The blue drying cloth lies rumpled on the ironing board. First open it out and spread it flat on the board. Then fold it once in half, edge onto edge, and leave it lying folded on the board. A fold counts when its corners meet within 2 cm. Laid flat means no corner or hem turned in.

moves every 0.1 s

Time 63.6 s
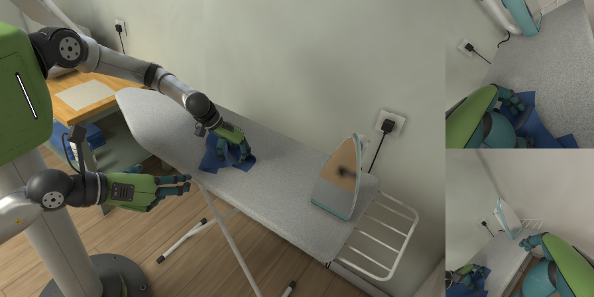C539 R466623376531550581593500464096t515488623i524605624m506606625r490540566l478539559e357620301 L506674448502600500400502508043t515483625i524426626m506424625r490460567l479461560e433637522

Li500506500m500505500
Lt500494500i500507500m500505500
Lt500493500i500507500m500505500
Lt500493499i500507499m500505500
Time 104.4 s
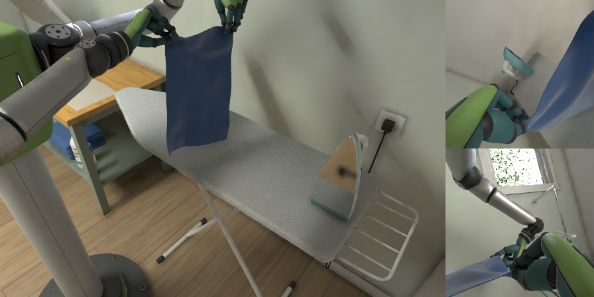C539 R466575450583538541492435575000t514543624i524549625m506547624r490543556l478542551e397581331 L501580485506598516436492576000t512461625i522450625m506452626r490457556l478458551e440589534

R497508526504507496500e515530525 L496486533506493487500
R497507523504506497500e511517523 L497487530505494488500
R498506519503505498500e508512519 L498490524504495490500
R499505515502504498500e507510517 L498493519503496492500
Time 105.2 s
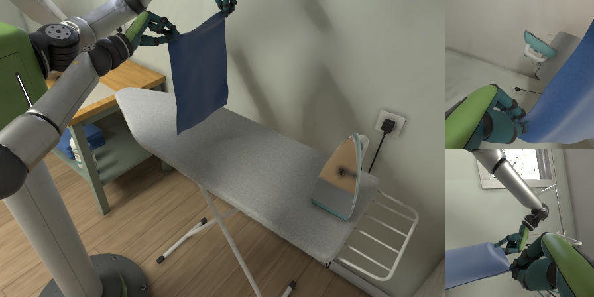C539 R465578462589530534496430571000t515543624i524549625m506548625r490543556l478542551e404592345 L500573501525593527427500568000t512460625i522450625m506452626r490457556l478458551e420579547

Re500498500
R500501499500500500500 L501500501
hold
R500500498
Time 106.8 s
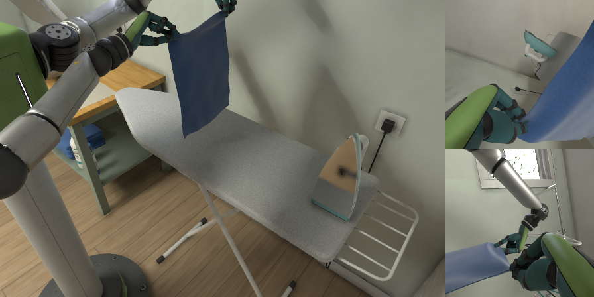C539 R465578463589530534496430571000t515543624i524549625m506548625r490543556l478542551e404593345 L500573501525593527427500568000t512460625i522450625m506452626r490457556l478458551e420579547

hold
hold
hold
hold
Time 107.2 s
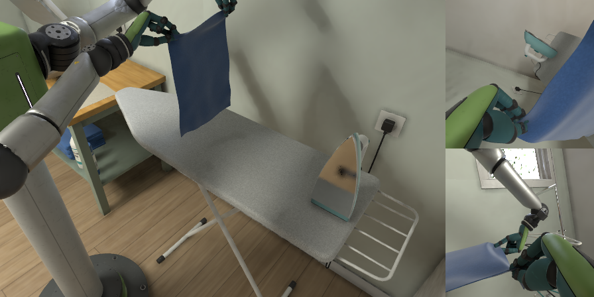C539 R465578463589530534496430571000t515543624i524549625m506548625r490543556l478542551e404593345 L500573501525593527427500568000t512460625i522450625m506452626r490457556l478458551e420579547

hold
hold
hold
hold
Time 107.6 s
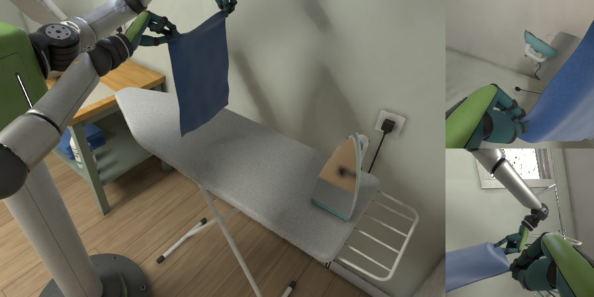C539 R465578463589530534496430571000t515543624i524549625m506548625r490543556l478542551e404593345 L500573501525593527427500568000t512460625i522450625m506452626r490457556l478458551e420579547

hold
hold
hold
hold
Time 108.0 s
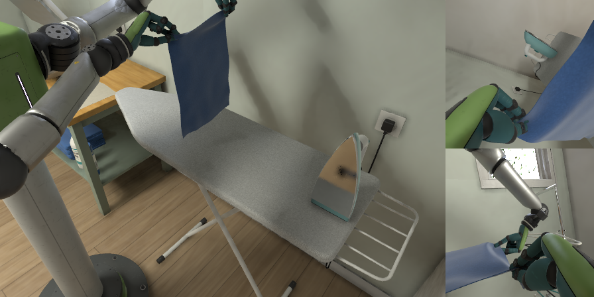C539 R465578463589530534496430571000t515543624i524549625m506548625r490543556l478542551e404593345 L500573501525593527427500568000t512460625i522450625m506452626r490457556l478458551e420579547

hold
hold
hold
hold
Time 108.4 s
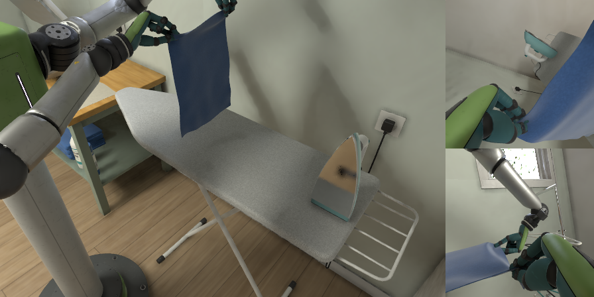C539 R465578463589530534496430571000t515543624i524549625m506548625r490543556l478542551e404593345 L500573501525593527427500568000t512460625i522450625m506452626r490457556l478458551e420579547

hold
hold
hold
hold
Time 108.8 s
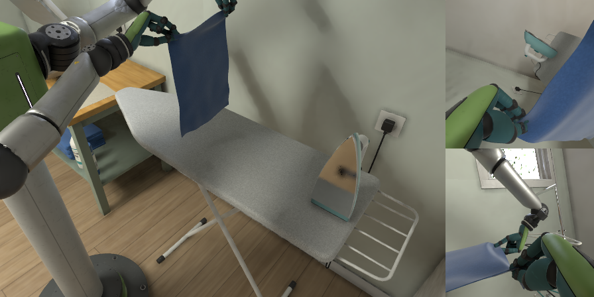C539 R465578463589530534496430571000t515543624i524549625m506548625r490543556l478542551e404593345 L500573501525593527427500568000t512460625i522450625m506452626r490457556l478458551e420579547

hold
hold
hold
hold
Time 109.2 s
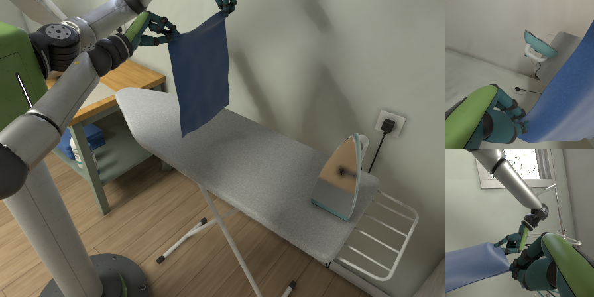C539 R465578463589530534496430571000t515543624i524549625m506548625r490543556l478542551e404593345 L500573501525593527427500568000t512460625i522450625m506452626r490457556l478458551e420579547

hold
hold
hold
hold
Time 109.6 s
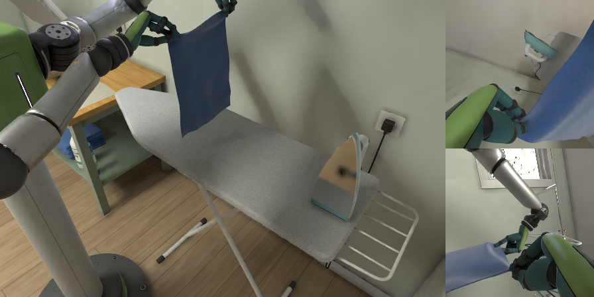C539 R465578463589530534496430571000t515543624i524549625m506548625r490543556l478542551e404593345 L500573501525593527427500568000t512460625i522450625m506452626r490457556l478458551e420579547

hold
R496501503499499501500e500488500 L496501505
R490502509499498502500e501478502 L490502511
R482503518498496503500e501469506 L482502520500500499500
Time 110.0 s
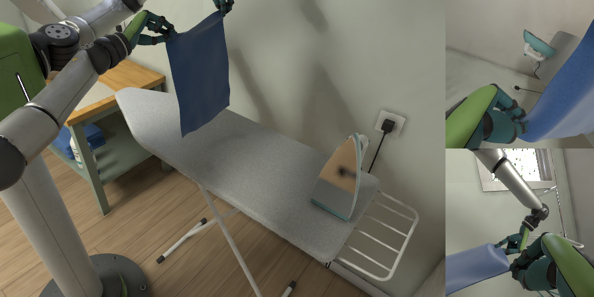C539 R462579466588531536496430571000t515543624i524549625m506548625r490543556l478542551e404588346 L497574504525593527427500568000t512460625i522450625m506452626r490457556l478458551e416578549

R476504524497493505500e502468511 L476504527
R470504531496491506500e502473516 L469505533
R465506536496491507500e503477521 L465505537
R464506537496491507500 L464505538
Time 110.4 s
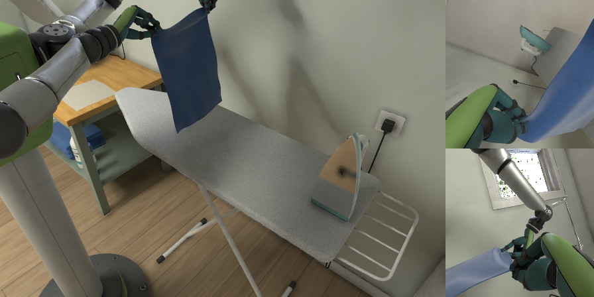C539 R449581480580540544493433574000t514543624i524549625m506548625r490543556l478542551e405577353 L484576518526593527427501568000t512460625i522450625m506452626r490457556l478458551e396577554

R466506536496490508500 L465506537
R475508527497492508500 L473508528500501501500
R486511516499494507500 L485511517501501502500
R501515501502497507500 L503514500501500503500
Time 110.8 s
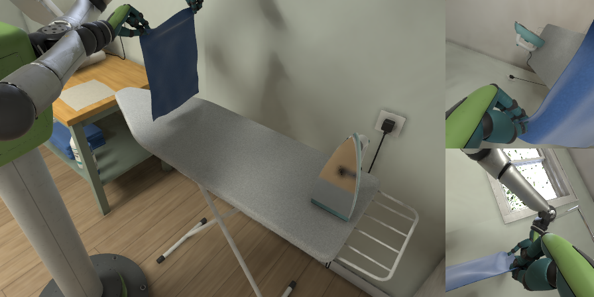C539 R440585490570549551492434574000t514543624i524549625m506548625r490543556l478542551e407574361 L475580529525593528427499568000t512460625i522450625m506452626r490457556l478458551e381581555

R514518488505501507500 L517517486501499504500
R524520478506504507500e500532483 L528520476502500504500
R529523472506506506500e498535479 L534522469502500505500
R529526470507507506500e495541479 L534525467501500505500
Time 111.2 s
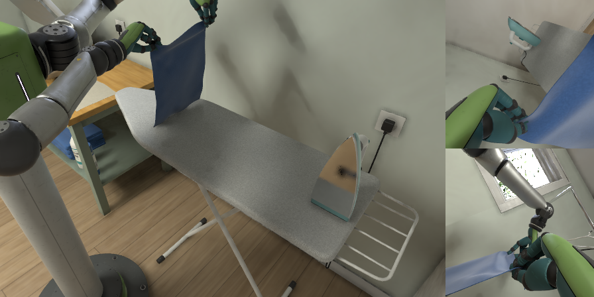C539 R450595481569551551503427568000t515543624i524549625m506547625r490543556l478542551e407588355 L486589517518594530427492568000t512460625i522450626m506452626r490457556l478458551e392578555

R528530469507507506500 L533529467501500505500
R525534470506507506500 L529532469502500505500
R522536471506507506500 L526535470502500506500
R521537472507508506500 L524537470501500507500
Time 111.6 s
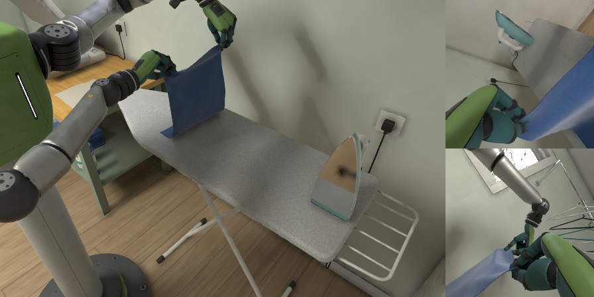C539 R461610468570552549517421559000t515543624i524550625m506547624r490543556l478542551e402609347 L498604504509594532428484568000t512460625i522449626m506452626r490457556l478458551e409578551

R521538472506508506500 L524537470500500507500
R520539471506508506500e480543492 L524538469501500506500
R520539471506508505500e478541494 L524539469501500506500
R521539470506508505500e476541497 L524538470501500507500
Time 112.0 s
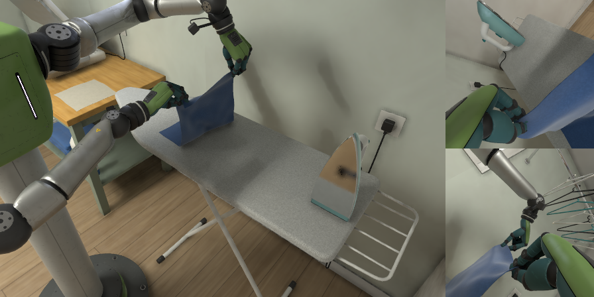C539 R470627455571553546530418549000t515543624i524550625m506547624r490543556l478542551e393629344 L508621490499594533431476568000t512460625i522449626m506451627r490457556l478458551e426583544

R520538471506508506500e475538500 L524537470501500507500
R520537470506507505500e475535502 L524537469501499507500m498517489
R520535469505507504500e475532504 L523537470501499507500t507466484
R520535467504506504500e477527504 L523537468500499507500
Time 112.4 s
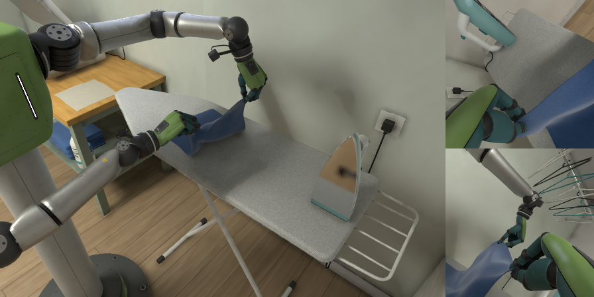C539 R478643443572554544540417538000t515543624i524550625m506547625r490543556l478542551e382645345 L518637476488593534433467567000t512459625i522448626m507451627r490457556l478458551e443593532

R520533466503505504500e481521504 L522536468500499507500
R521532465503504503500 L522536467500499507500
R520530466502503503500 L522536468500498507500
R520530466502504503500 L522535468500498507500e525516457
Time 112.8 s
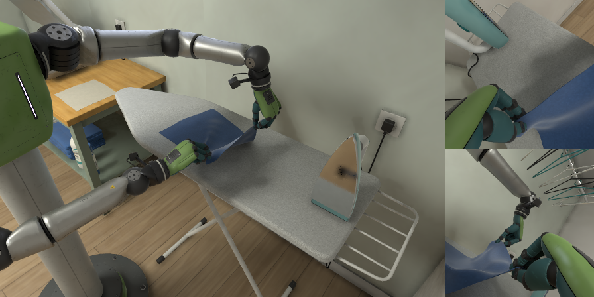C539 R487657428571556542546418533000t515543624i524550626m506547625r490543556l478542551e375653348 L527653461477591533435460565000t512458625i522448626m507450627r490457556l478458551e456603515

R520529465502504502500 L522534467500499506500
R518525469502503502500 L520529470500499505500
R518522470 L518527471500499504500
R517516472501502501500 L516521474500499502500
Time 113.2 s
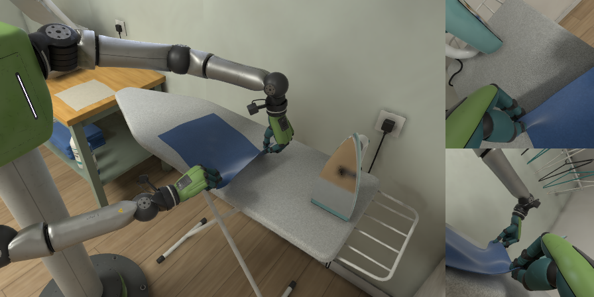C539 R495669415571557542549418530000t515543624i524550626m506547625r490543556l478542551e372657352 L535666448469589533438455564000t512458625i522448626m507450627r490457556l478458551e464609495

R515511476 L513517477500500501500
R513506481e508492496 L510512482
R512503483 L508509485
R509501486 L505507489
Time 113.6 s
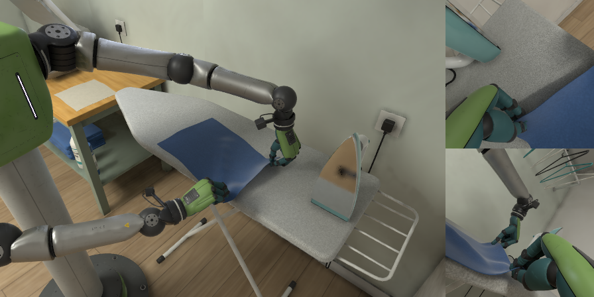C539 R499672408571557541550418529000t515543624i524550626m506546625r490543556l478542551e375654352 L539671440469589533438454564000t512458625i522448626m507450627r490457556l478458551e467611481

R505500492 L503504493
R503500496 L502502497
hold
hold
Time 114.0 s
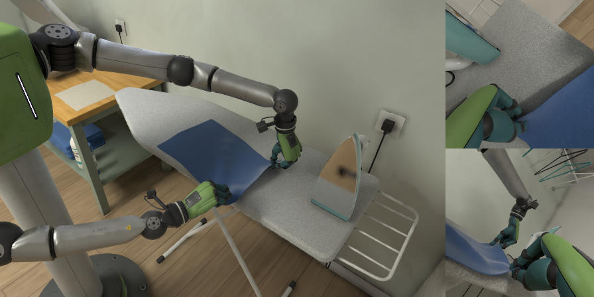C539 R500672406571557541550418529000t515543624i524550626m506546625r490543556l478542551e376654352 L539672439469589533438455564000t512458625i522448626m507450627r490457556l478458551e467611478

hold
L499500499
Rt504530485m499488492 Lt506468484
Rt502522490i497488495m499493495r500499502l500499501 L498499499t505476489i498512494m498512492r500501502l500500501
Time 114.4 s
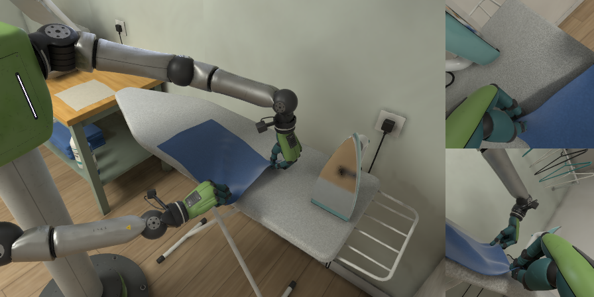C539 R500672406571557541550418529000t515543624i524550626m505546624r490543556l478542551e376654352 L539672438469589533438455564000t512458625i522448626m507450627r490457556l478458551e467611478

Rt501510496i499496498m500500498r500498506l501499503e501497495 L498499498t504489496i500506497m499505496r500501504l501503503
R500499500t500494500i500508501m501511501r500498505l501498507 Lt503505500i501495500m499492500r500503507l501502505
R500498500t499497500i499504500m502506501r500499507l501498506 L499499499t502501500i501501499m498499498r500502507l500501504
Rt499491500i498508499m503510501r500499505 Lt502506500i500496499m499496497l500500503
